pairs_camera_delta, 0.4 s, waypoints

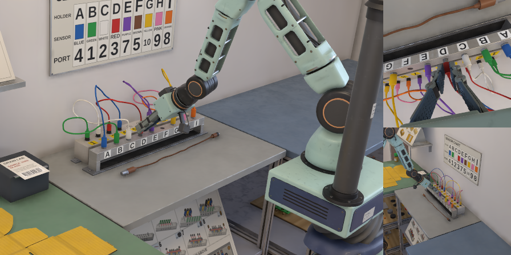R -140 -4 1905, -60 40 69, -66 23 -71, 14. Base. Camera 855, 9 -92 -39

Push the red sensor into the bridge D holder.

position x=+0 y=+16 z=+6 rotation rx=-0.4 ry=+0.3 rz=-0.7 grip=-14 | base forward=+0 left=+0 turn_left=+0.0
